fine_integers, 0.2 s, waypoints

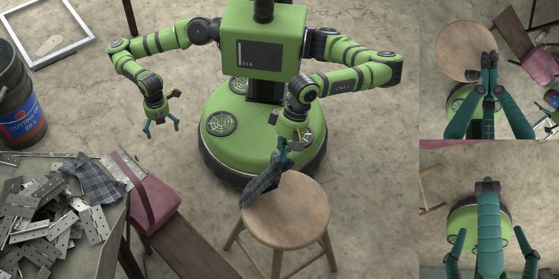R 353 -310 515, 0 0 -100, 0 -100 0, 102. L 535 133 718, 34 -16 -93, 62 -70 35, 4. Camera 1305 186 1872, -56 -19 -81, -23 97 -7
35289,-31017,51457,-31408,-30,-7,10195,53546,13291,71783,26355,10497,3863,356

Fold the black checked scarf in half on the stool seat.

35290,-31029,51430,-31419,-33,-2,10200,55078,18883,68483,26124,10281,3331,19
